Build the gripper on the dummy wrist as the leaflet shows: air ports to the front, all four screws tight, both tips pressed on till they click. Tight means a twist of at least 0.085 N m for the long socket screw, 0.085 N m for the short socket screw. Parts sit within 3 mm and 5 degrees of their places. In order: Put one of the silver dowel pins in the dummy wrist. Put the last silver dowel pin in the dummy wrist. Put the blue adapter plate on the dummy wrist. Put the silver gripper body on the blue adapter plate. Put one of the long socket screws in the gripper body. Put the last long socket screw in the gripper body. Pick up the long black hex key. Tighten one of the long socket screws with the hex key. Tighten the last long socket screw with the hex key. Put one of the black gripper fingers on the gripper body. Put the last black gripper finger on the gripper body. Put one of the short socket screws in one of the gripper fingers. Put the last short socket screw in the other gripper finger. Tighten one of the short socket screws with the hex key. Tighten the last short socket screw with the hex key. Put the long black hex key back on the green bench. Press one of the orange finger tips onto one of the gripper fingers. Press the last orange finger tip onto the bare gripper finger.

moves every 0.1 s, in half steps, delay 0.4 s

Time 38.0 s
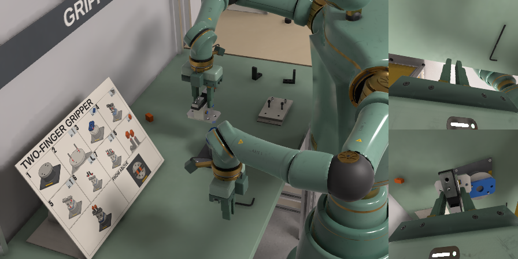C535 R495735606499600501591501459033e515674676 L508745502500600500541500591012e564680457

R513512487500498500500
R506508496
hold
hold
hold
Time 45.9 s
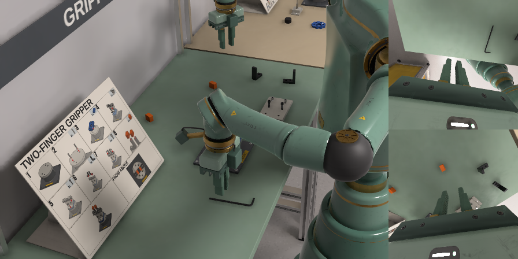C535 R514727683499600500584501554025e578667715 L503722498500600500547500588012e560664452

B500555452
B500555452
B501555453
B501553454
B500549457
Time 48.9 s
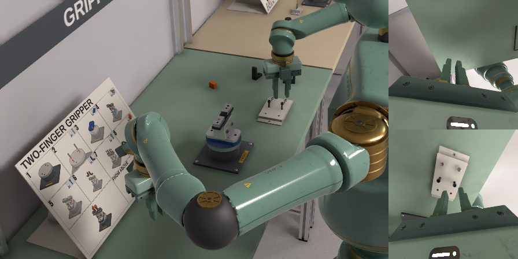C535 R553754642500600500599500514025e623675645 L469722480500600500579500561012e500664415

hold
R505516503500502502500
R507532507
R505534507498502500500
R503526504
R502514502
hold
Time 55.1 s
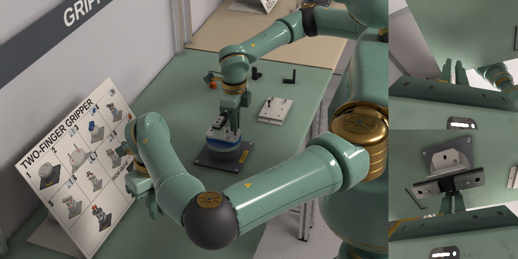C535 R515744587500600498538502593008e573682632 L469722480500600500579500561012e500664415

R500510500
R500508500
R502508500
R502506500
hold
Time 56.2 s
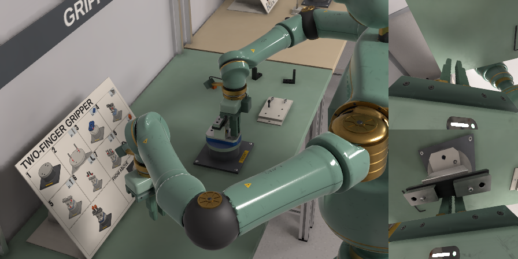C535 R515748587500600498538502593008e573684632 L469722480500600500579500561012e500664415

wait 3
R500500500500500500515
R500500500500500500507
hold
hold
R502494500
R502476500
R500454500
R500426498
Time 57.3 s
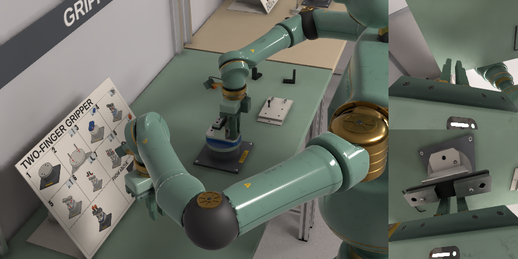C535 R515748587500600498538502593015e573684632 L469722480500600500579500561012e500664415

R502408502500504500500
R512404520500522500500
R521420543500542500511
R534472569502566498500
R543524586502584498500e572526531
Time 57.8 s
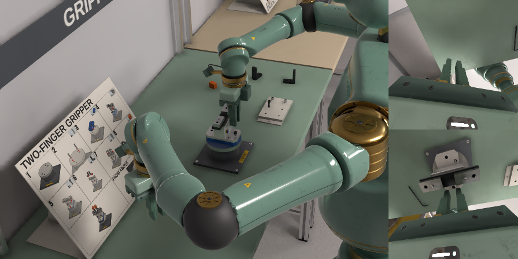C535 R515735587500600498538502593015e572679633 L469722480501600500579500561012e500664415

R546550592500590498500
R548556591502592498500
R548556591502592498500
R546554592502590500500
R546554592502590500500
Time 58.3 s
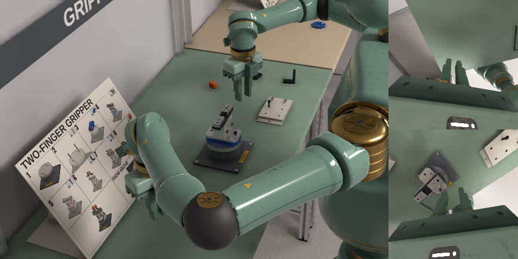C535 R523727603500600498581501558026e584673640 L469722480501600500579500561012e500664415

R545554590504588499500
R542550584504582499500
R537542573502572502500
R530536560502560502500
R524528549502548500500
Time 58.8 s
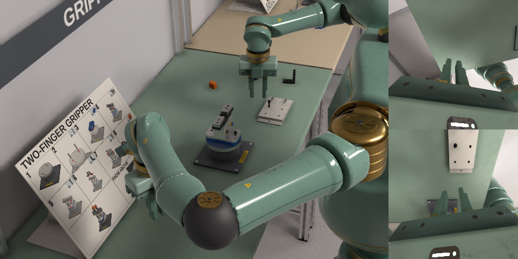C535 R535743628500600499597499475026e605680644 L469722480500600500579500561012e500664415

R516520534502534500500
R512512520500522502500
R506504509
R503500504502502500500
hold
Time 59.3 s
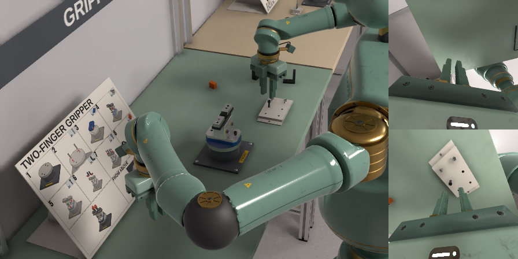C535 R544753646500600500567499425026e614682644 L469722480500600500579500561012e500664415

R500500500500500500500
hold
hold
R502502498
R500516498
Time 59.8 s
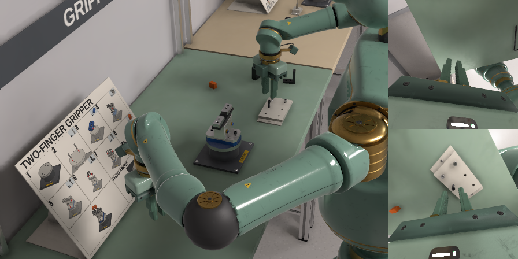C535 R545755648500600500561500421026e616682644 L469722480500600500579500561012e500664415

R500530500498498500500
R500532500
R500524500500500502500
R502514500
hold
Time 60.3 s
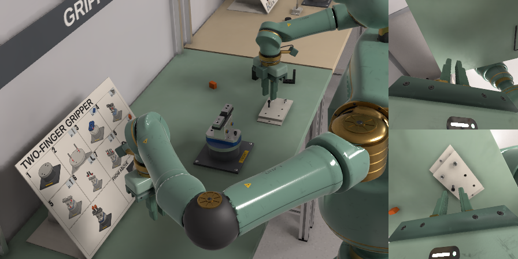C535 R544757647500600500561500421026e615683644 L469722480500600500579500561012e500664415

hold
R500498500500500500474
hold
hold
hold
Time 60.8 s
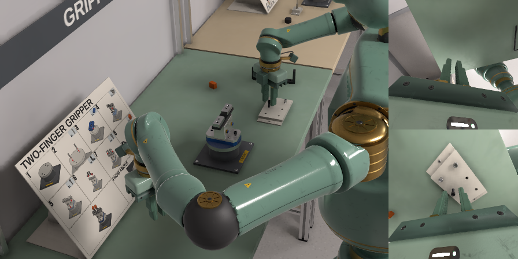C535 R545762647499600499562500421026e615685643 L469722480500600500579500561012e500664415

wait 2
R500478500
R497456494500502500500
R482442477500512500500
R464438455500524500500
R445438436500534500500
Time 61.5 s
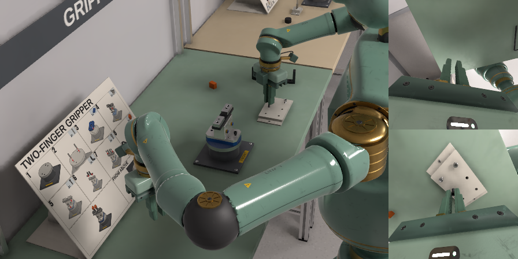C535 R544762648499600499562500421008e615685643 L469722480500600500579500561012e500664415

R432440422498542500500
R429442417498546500500
R429442417500546500500
R429442417500544500500
R429442417500544500500
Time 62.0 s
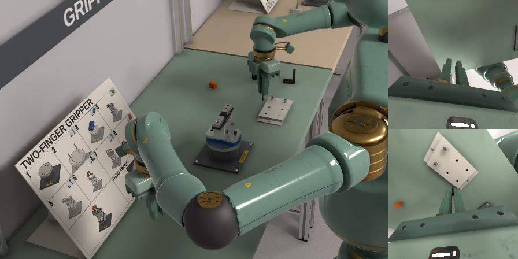C535 R537747639499600500548500412008e610682644 L469722480500600500579500561012e500664415

R429442415500546500500
R429444417500546500500e409470465
R427454415500546500500e410464458
R430474419498546502500e417476451
R451522439498534502500e447502460
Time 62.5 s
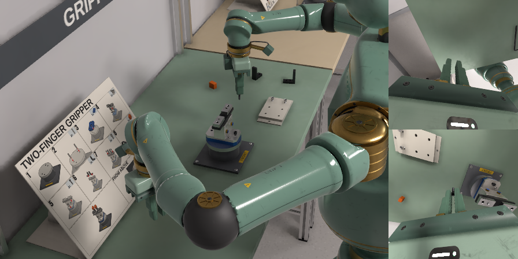C535 R517731616499600500506500400008e587683639 L469722480500600500579500561012e500664415

R472564468500518502500e475524474
R490576488
R500566498
R502548502
R502532502500500500500
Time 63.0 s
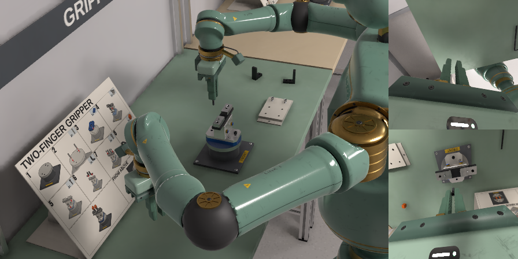C535 R499723595500600500466500406008e565677628 L469722480500600500579500561012e500664415

R502516500
hold
hold
R502500502
hold
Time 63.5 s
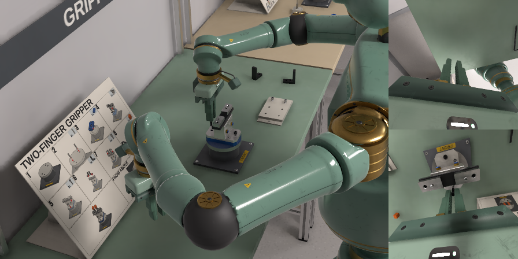C535 R498739593499600500463499407008e564685625 L469722480500600500579500561012e500664415

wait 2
R500502500
R500504500498502500500
R502506500
R502508500498500498500
R500508500498500498500
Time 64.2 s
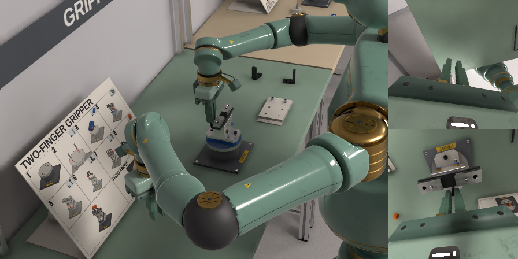C535 R498740593499600500463499407008e564685625 L469722480500600500579500561012e500664415

R500506500
R502504500
R502502500
R502502500
R500504500
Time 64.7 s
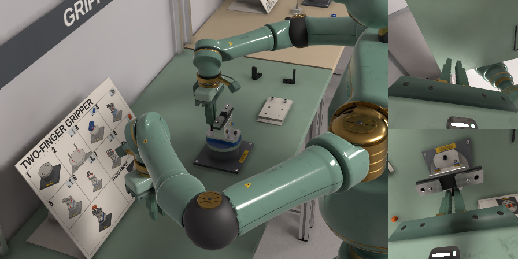C535 R498742593500600498463498407008e565687625 L469722480500600500579500561012e500664415

R500506500
R502508500
R502508500
R502508500
R500508500
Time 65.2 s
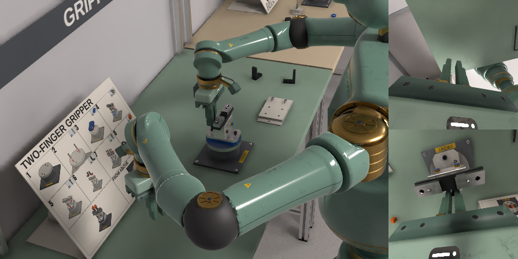C535 R498743593500600498462498407008e565687625 L469722480500600500579500561012e500664415

R500508500
R502508500
R502508500
R500508500
R500510500
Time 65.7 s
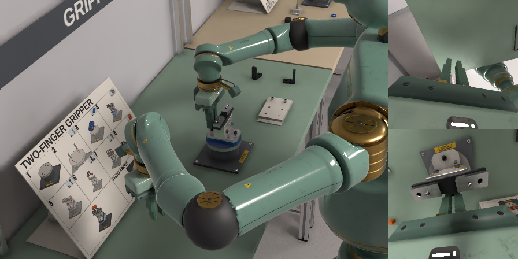C535 R498745593500600498462498407008e565689624 L469722480500600500579500561012e500664415

hold
R502504500
hold
hold
R500500500
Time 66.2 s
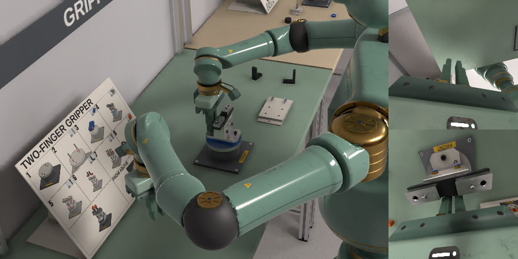C535 R498748593500600498462498407008e565690624 L469722480500600500579500561012e500664415

hold
hold
hold
R500500500500500500514
R500500500500500500507
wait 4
R502490500
R502472500
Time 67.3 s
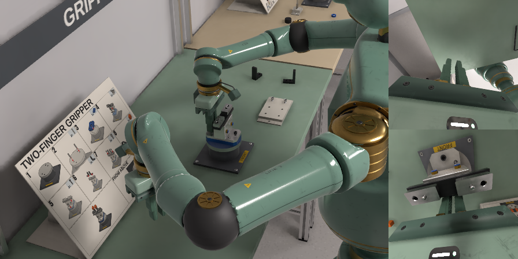C535 R498748593500600498462498407010e565690624 L469722480500600500579500561012e500664415

R502450500
R502422500
R501404496500494500500
R502396486500476500500
R501414471500454500511
